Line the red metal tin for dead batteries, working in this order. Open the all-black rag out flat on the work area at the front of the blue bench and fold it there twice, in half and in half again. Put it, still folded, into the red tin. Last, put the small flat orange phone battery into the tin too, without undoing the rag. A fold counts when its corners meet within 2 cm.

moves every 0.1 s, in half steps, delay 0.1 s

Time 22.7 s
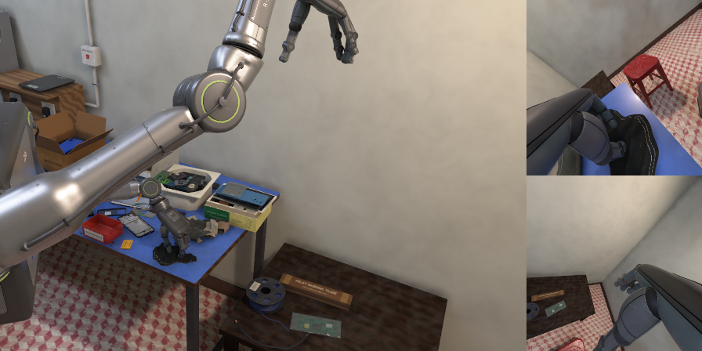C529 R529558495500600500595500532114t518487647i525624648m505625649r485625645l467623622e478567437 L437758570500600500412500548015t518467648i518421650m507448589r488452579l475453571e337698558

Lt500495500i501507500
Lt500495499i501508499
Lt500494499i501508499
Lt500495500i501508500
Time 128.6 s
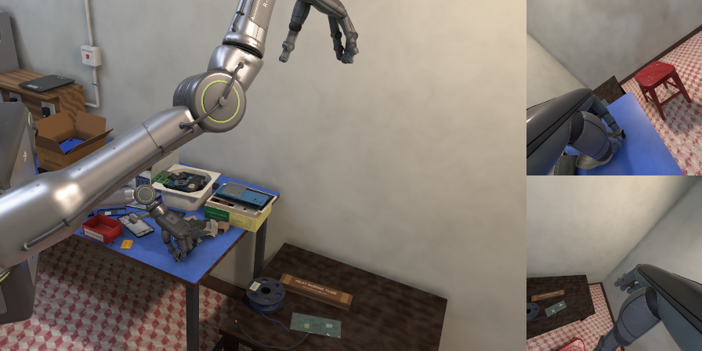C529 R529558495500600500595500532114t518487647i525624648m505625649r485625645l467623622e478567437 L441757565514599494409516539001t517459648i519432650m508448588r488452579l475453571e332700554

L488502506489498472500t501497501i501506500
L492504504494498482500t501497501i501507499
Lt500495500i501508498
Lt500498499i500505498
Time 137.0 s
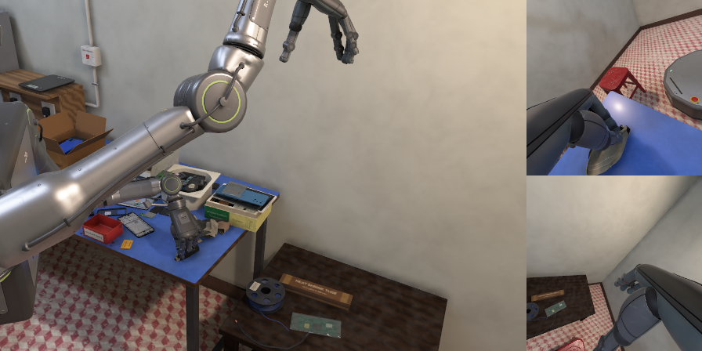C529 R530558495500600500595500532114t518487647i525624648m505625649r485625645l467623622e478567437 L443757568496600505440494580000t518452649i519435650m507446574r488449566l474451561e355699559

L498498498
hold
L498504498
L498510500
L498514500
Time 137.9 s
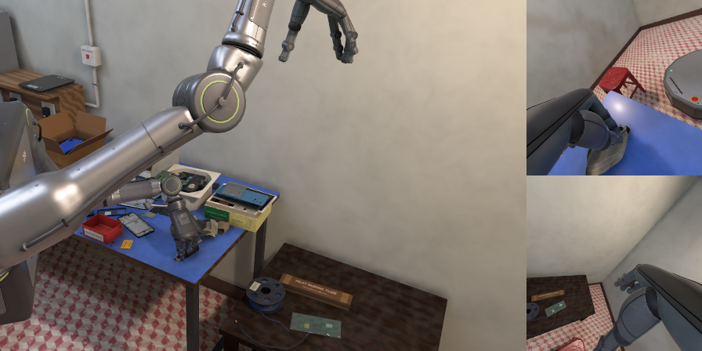C529 R529557494500600500595500532114t518487647i525624648m505625649r485625645l467623622e478567437 L443758568496600504440494580000t518452650i519436650m507446574r488449566l474450561e355699559

hold
L496522500
hold
Lt501482495
L496520502i502515495
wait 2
Lt501482494i503515495
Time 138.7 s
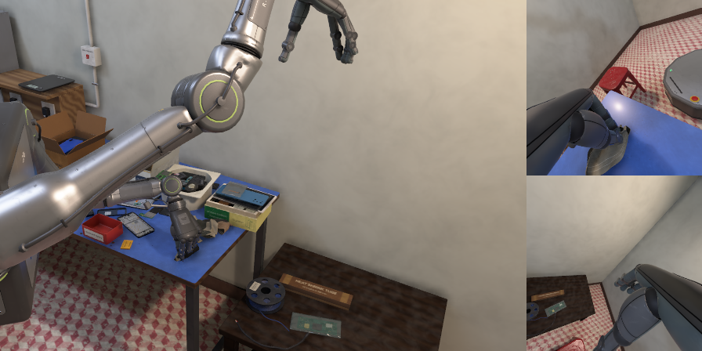C529 R529558494500600500595500532114t518487647i525624648m505625649r485625645l467623622e478567437 L443758568496600505440494580000t518453650i520436650m507446574r488449566l474450561e356699559

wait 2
L496506500t501474491i503523491m500501501r500501501l501500501
L494510500t503464485i505532485
L494508500t503463484i505533484
L494504500t502463485r500499500
L496498500t502475490i503523490m500500503r500500502l501501502
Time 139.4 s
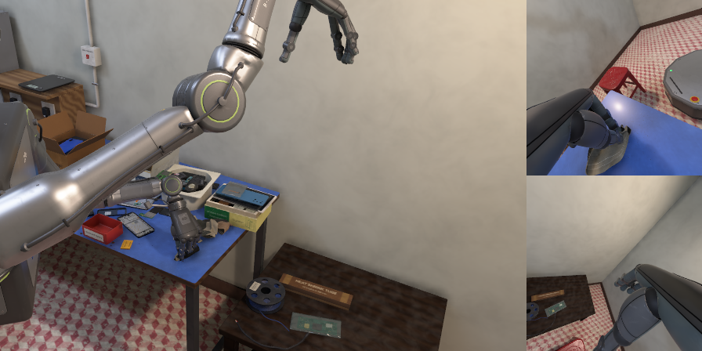C529 R530558495500600500595500532114t518487647i525624648m505625649r485625645l467623622e478567437 L443757568496600505440494580000t518452650i520437650m507447575r488450567l474451561e355699559

L498494500t502496496i501503497m500502508r501504504l500500504
L498488500t501511498i498488500m500501510r500502505l500502504
L498484498t500513499i497485500r500502509l501502507
L498480496t500514499i498487499m500500506l501503504
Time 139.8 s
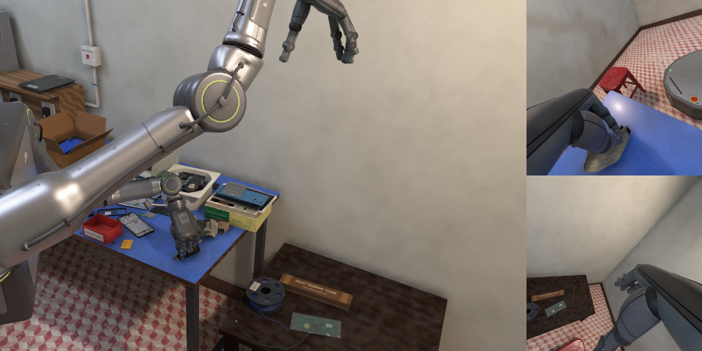C529 R530558495500600500595500532114t518487647i525624648m505625649r485625645l467623622e478567437 L443757568496600504440494580000t518453648i520434649m507449583r488452571l474451565e355699559

L498480496t500506500i500496499m500500503l501501503
L498482498t500501500i500501499m500500502l500500502
L500486498
L500490498
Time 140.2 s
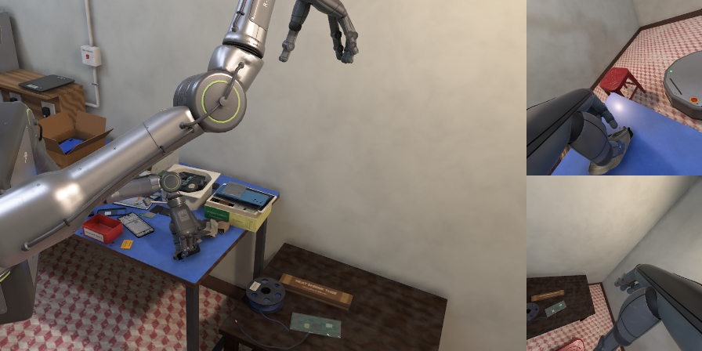C529 R529557495500600500595500532114t518487647i525624648m505625649r485625645l467623622e478567437 L443754568496600505440494580012t518465648i518423649m507448588r488452578l475454570e354698560

hold
L498496498
hold
hold
L490502496488498490500
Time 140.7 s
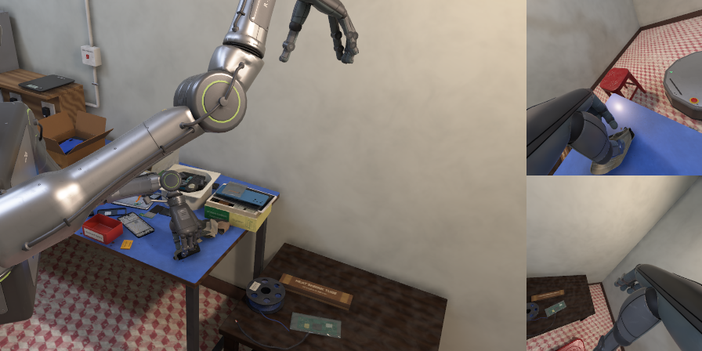C529 R529558495500600500595500532114t518487647i525624648m505625649r485625645l467623622e478567437 L443753568496600505440494580011t518465648i518424649m507448588r488452579l474454571e354698561

L482506494478498481500
L478512495473496477500
L482512498475496479500
L488514500480498483500
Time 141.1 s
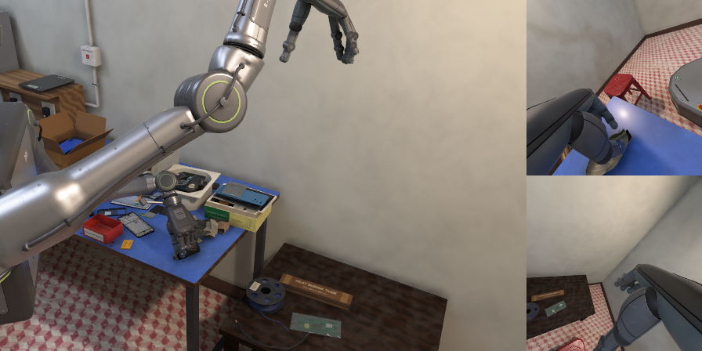C529 R530558495500600500595500532114t518487647i525624648m505625649r485625645l467623622e478567437 L441754567504600495439507579011t518465648i518424649m507448588r488452579l474454571e349696562

L494512500486500488500
L496508498
L496504498496500496500
L498500498
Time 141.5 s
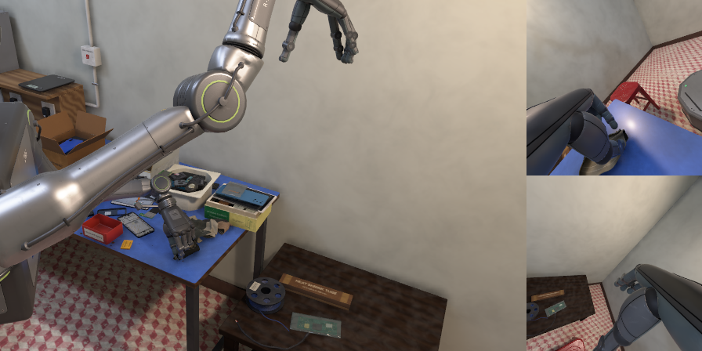C529 R529558495500600500595500532114t518487647i525624648m505625649r485625645l467623622e478567437 L440756567512598485440519577011t518465648i518424649m507448588r488452579l474454571e346696562

hold
hold
hold
hold
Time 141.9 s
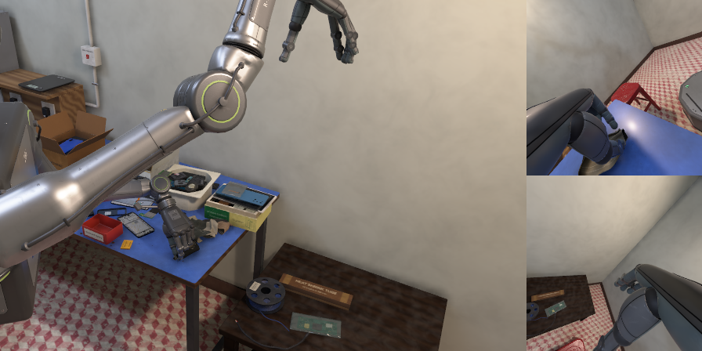C529 R529558495500600500595500532114t518487647i525624648m505625649r485625645l467623622e478567437 L440757567513598484440520577010t518464648i518424649m507448588r488452579l474454571e346696562

hold
L498500496
Lt500500501
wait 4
L498502500496500500500t501495500i500502501
L498502500494500500500t500494500i500503501
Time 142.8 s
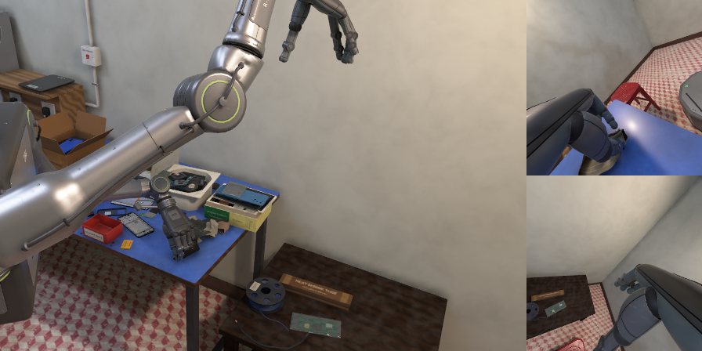C529 R529558495500600500595500532114t518487647i525624648m505625649r485625645l467623622e478567437 L440757567513598485440520577010t517464648i518424649m507448588r488452579l474454571e346696562

L496504502494500498500t500494499i500504500
L496502502494500496500t500495500i501507500
L494502504492500494500t500496500i501507500
L494500504490500492500
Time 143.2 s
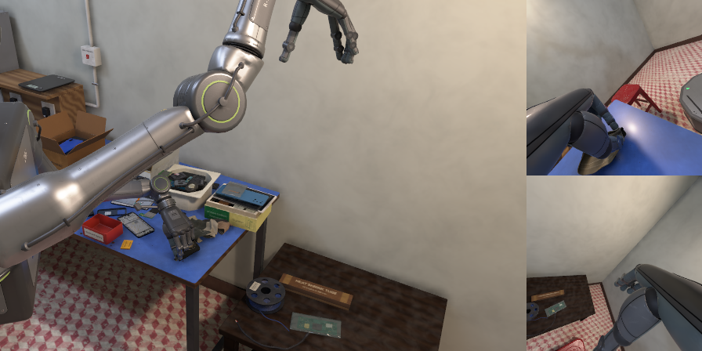C529 R529558495500600500595500532114t518487647i525624648m505625649r485625645l467623622e478567437 L440757567514597481440523576000t518456648i518428650m507448588r488452579l474454571e347696563

L494502504490500494500t500496500i501507499
L494502502492500494500t500496500i501507500
L494502502t500496500
Lt500495500i501506499
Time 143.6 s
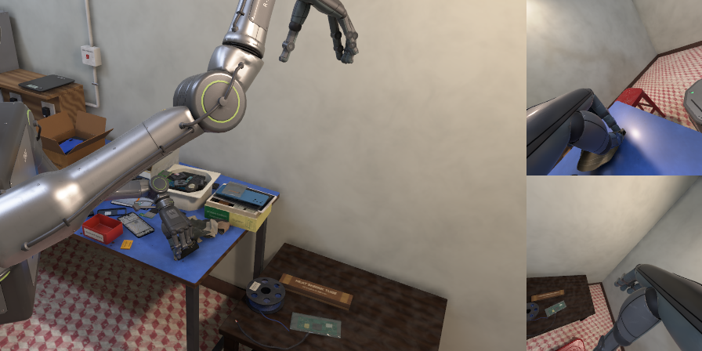C529 R529558495500600500595500532114t518487647i525624648m505625649r485625645l467623622e478567437 L439757568518596476441530575000t518452648i519433650m507448588r488452579l474454571e346695564

Lt500494500i500504499
Lt501493497i502512496
Lt502482492i504525491m500500497r500499497l501500497
Lt503472487i506535485m500500496r500500496
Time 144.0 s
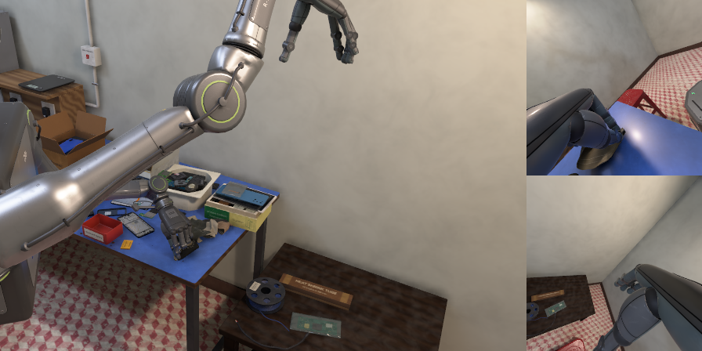C529 R529558495500600500595500532114t518487647i525624648m505625649r485625645l467623622e478567437 L438757568518595476441531575000t518449649i519432651m507448588r488452579l474454571e346695564

Lt503469486i505537483
Lm500500496r500500497l501499497
Lm500500496r500500497
Lm500500496r500500497l501499497
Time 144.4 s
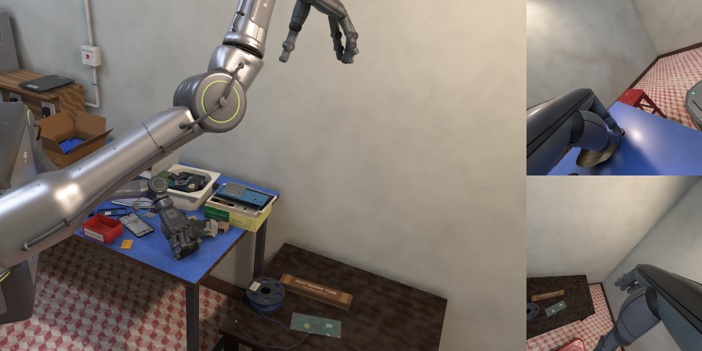C529 R529558495500600500595500532114t518487647i525624648m505625649r485625645l467623622e478567437 L438757568518595475441531575000t516450648i519434651m507448583r488452574l475453567e346695564

Lm500500496r500499497l500500497
L500500496504500504500m500500496r500499497
L500500494516500510500r500499497l500500497
L502500492526500517500m500499497r500499497l500499498
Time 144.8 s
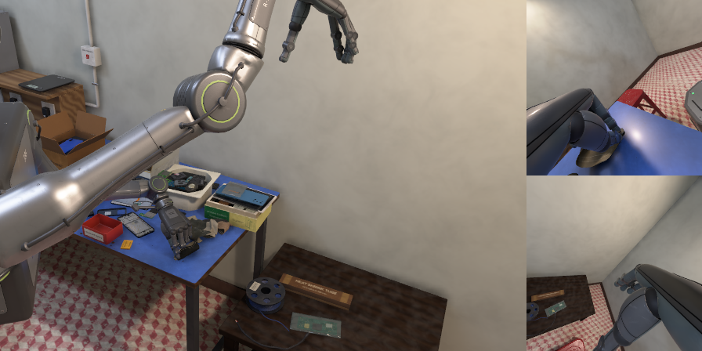C529 R529558495500600500595500532114t518487647i525624648m505625649r485625645l467623622e478567437 L438757568518595476441530575000t516450648i519434651m507448578r489452571l475452564e346695564

L502498492531500523500l500499498
L502498492531500525500m500499498r499499498l500499499
L504498492531500525500r499499498l500499499
L502500494527498521500r499498499l500499499
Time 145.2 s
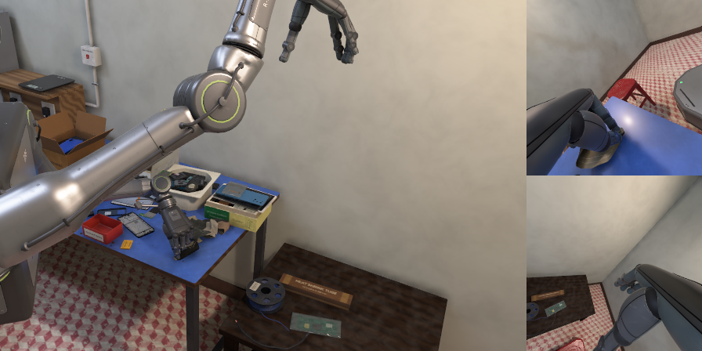C529 R529558495500600500595500532114t518487647i525624648m505625649r485625645l467623622e478567437 L439757568506599491439511578000t516450648i519434651m507447575r489451568l474451561e347696562

Lr500498499
hold
L498500500
hold
